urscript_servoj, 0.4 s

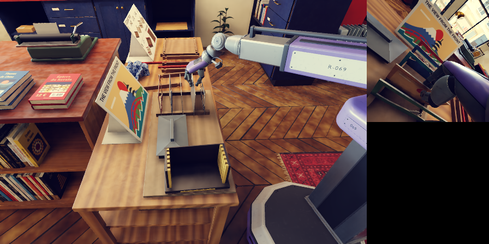R joints 57 84 141 25 -53 -52, 509 -554 131, -3 -10 -99, 96 -28 0, 12, tips 15 34 122, 21 61 122, 4 61 123, -12 61 120, -28 64 108. Torso joints 682. Base. Camera 781 266 680, -19 -71 -68, -96 27 -1
servoj([0.9900, 1.4642, 0.141, 0.4347, -0.9306, -0.9077])
rq_move(222)
set_thumb([0.015, 0.034, 0.122])
set_index([0.021, 0.061, 0.122])
set_middle([0.004, 0.061, 0.123])
set_ring([-0.012, 0.061, 0.120])
set_little([-0.028, 0.064, 0.108])
set_torso([0.682])
set_base([0.000, 0.000, 0.0000])

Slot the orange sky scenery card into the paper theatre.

servoj([0.9898, 1.4650, 0.141, 0.4342, -0.9315, -0.9072])
rq_move(255)
set_thumb([0.015, 0.041, 0.122])
set_index([0.021, 0.052, 0.121])
set_middle([0.004, 0.052, 0.123])
set_ring([-0.012, 0.052, 0.120])
set_little([-0.028, 0.056, 0.108])
